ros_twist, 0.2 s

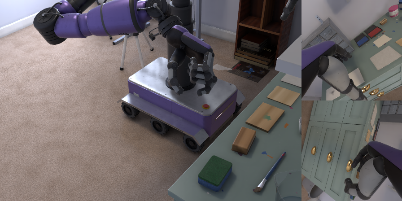R 560 -688 241, 39 -68 -61, 74 63 -23, 29, tips 28 42 203, 29 117 198, 11 76 130, -17 70 116, -37 68 104. L 752 -136 356, 0 0 -100, -100 0 0, 168, tips 26 19 216, 37 -182 218, 7 -183 219, -22 -184 213, -49 -181 180. Camera 1124 -1505 979, -54 58 -61, 76 65 -6

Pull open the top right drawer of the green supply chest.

right_twist: {linear: {x: 0.068, y: -0.017, z: -0.070}, angular: {x: -0.76, y: -0.05, z: 0.44}}
right_gripper: {position: 0.026}
right_thumb: {thumb_x: 0.004, thumb_y: 0.014, thumb_z: -0.031}
right_index: {index_x: 0.000, index_y: 0.000, index_z: 0.000}
right_middle: {middle_x: 0.000, middle_y: 0.000, middle_z: 0.000}
right_ring: {ring_x: 0.000, ring_y: 0.000, ring_z: 0.000}
right_little: {little_x: 0.000, little_y: 0.000, little_z: 0.000}
left_twist: {linear: {x: 0.000, y: 0.000, z: 0.000}, angular: {x: 0.00, y: 0.00, z: 0.00}}
left_gripper: {position: 0.168}
left_thumb: {thumb_x: 0.000, thumb_y: 0.000, thumb_z: 0.000}
left_index: {index_x: 0.000, index_y: 0.000, index_z: 0.000}
left_middle: {middle_x: 0.000, middle_y: 0.000, middle_z: 0.000}
left_ring: {ring_x: 0.000, ring_y: 0.000, ring_z: 0.000}
left_little: {little_x: 0.000, little_y: 0.000, little_z: 0.000}
